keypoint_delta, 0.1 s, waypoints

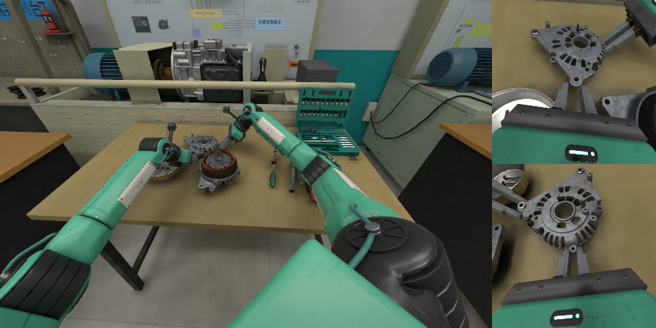R -108 472 743, -65 76 -2, -4 0 100, 13. L -227 460 630, 24 67 70, 94 1 -33, 23. Camera 488, 0 62 79, 100 0 0

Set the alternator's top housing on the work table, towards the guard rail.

R499504501498497508498498483 L499501501523499492485500508
